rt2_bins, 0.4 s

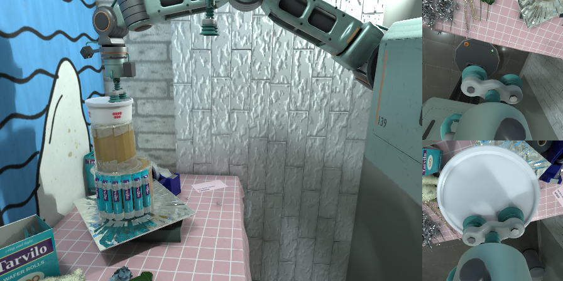R 707 -256 390, 0 0 -100, 0 -100 0, 40. L 450 -82 542, 0 0 -100, 0 -100 0, 40. Camera 390 513 514, 9 -95 -28, -100 -10 0

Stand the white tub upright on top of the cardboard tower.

0 128 128 128 128 128 128 0 128 128 128 128 128 128 0
